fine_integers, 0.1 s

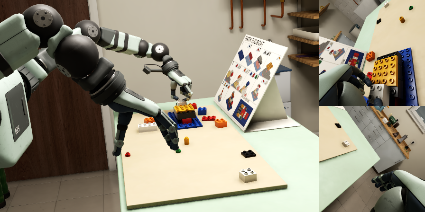R 462 -372 213, 0 0 -100, 98 21 0, 81, tips 13 -10 103, 18 89 104, 3 89 105, -11 90 102. L 577 423 74, -1 -3 -100, -76 65 -2, 17, tips 14 -19 90, 14 -59 91, 5 -38 53, -8 -36 47. Base. Camera 496 -1109 490, 0 96 -27, 100 -2 -8
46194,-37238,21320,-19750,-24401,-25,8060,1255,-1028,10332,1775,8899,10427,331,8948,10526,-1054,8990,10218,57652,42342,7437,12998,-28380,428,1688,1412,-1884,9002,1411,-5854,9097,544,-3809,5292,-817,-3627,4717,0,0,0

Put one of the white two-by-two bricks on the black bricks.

46328,-37162,21314,-19743,-24395,-4,8060,1252,-1025,10333,1776,8897,10428,329,8946,10527,-1056,8988,10219,57576,42392,6786,12952,-28261,391,178,1416,-2179,8901,1412,-5550,8995,546,-3811,5283,-815,-3631,4709,6,-5,-2
